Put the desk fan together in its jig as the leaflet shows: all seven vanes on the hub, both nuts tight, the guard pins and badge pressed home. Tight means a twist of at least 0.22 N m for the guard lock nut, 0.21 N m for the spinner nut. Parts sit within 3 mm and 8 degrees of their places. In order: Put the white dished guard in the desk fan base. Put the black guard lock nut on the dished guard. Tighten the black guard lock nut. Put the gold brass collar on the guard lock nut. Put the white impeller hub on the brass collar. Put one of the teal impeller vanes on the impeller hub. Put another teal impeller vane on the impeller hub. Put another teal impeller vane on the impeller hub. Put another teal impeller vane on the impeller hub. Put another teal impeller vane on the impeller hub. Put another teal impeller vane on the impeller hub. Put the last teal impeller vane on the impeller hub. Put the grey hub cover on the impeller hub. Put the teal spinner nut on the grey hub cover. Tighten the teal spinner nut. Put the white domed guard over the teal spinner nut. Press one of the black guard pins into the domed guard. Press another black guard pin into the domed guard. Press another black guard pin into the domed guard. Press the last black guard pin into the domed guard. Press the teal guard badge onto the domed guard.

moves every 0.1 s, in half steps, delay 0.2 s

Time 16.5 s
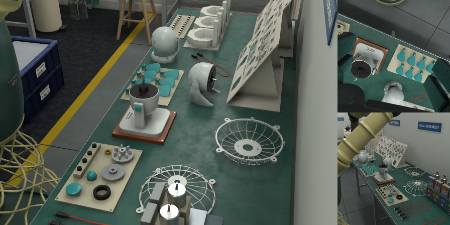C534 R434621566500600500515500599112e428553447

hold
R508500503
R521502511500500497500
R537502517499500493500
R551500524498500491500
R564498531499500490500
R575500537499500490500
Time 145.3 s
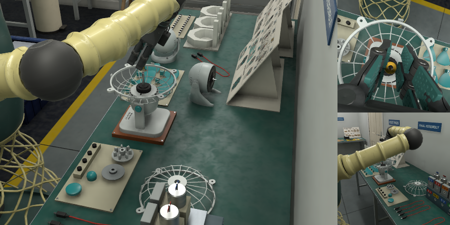C534 R476650537456589511526500597019e445596425

hold
R500500500
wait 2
R500502500
R501502499
R502504496
R502506496
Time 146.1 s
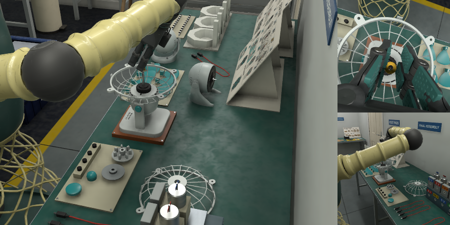C534 R476650538456589512526500597019e445596425

R501506499
R500504500
R500502500
hold
hold
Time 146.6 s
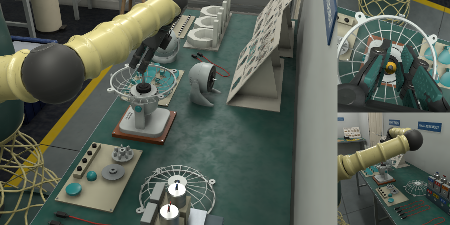C534 R477652537456589512526500597019e445597424

hold
R499502501
hold
R500502500
R501504501
hold
R500500500
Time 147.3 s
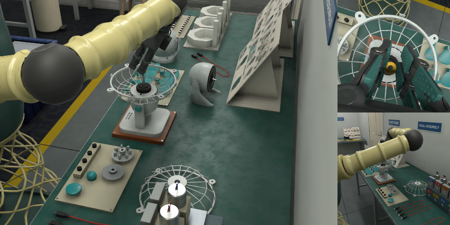C534 R477652537456589512526500597019e445597424

hold
hold
hold
hold
hold
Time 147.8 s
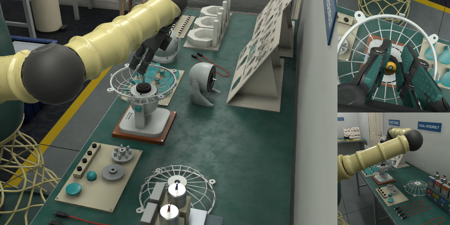C534 R477652537456589512526500597019e445597424

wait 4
R500500500
R500502500
hold
R499504501
R499506501
R500506500
R500504500
R500504500
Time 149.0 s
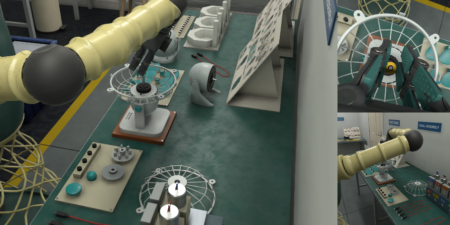C534 R477654537456589512526500597019e445598424

R500504500
R500506500
R500508500
R500506500
hold
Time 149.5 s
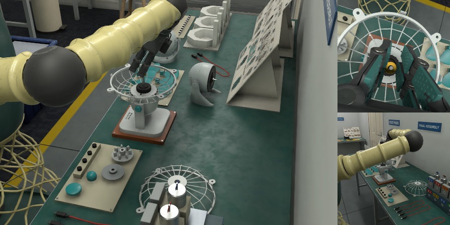C534 R477655537456589512526500597019e445599424

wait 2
R500502500
R500506500
R500510500
R500510500
R499510501
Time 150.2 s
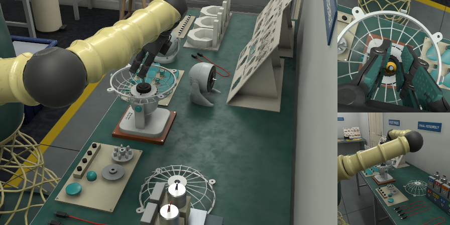C534 R477656537456589512526500597019e446599424

R500512500
R500512500
R501512501
R499512501
R499510501
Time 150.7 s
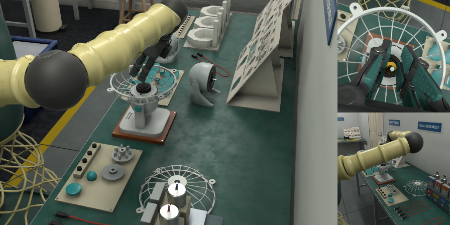C534 R477660537456589512526500597018e446601424

R500508500
R501508499
R501508499
R500508500
R500506500
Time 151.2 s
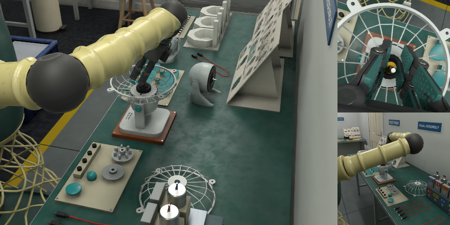C534 R477663537456589512526500597018e446602424

R501504501
R501504501
R499504501
R499504501
hold
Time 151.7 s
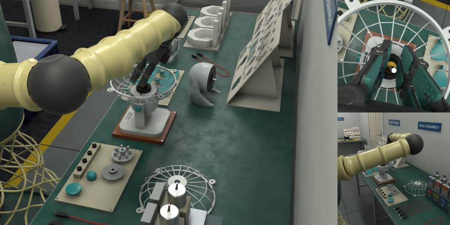C534 R477664537456589512526500597018e447603424

R500502500
hold
R500500500
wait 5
R499500501500500500516
hold
hold
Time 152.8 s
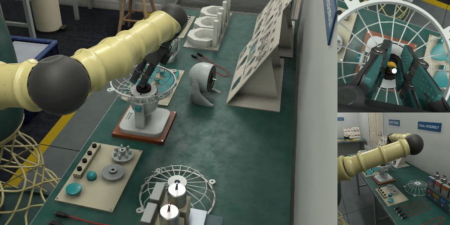C534 R477665537456589512526500597018e447603424

hold
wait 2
R500484500
R500468500
R499450501
R497442500500500500504
